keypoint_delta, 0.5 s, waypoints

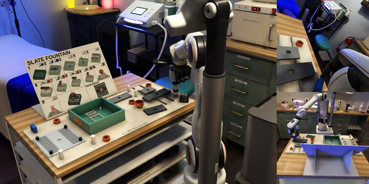R 160 694 1447, 1 100 3, 11 -3 99, 18, tips 21 38 176, 22 93 177, 9 62 101, -14 57 90, -30 56 81. Base. Camera 740, -2 43 90, 100 5 0

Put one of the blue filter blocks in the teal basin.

R501471499501500516498501486t501515496i501485496m500500492r500502492l500502495
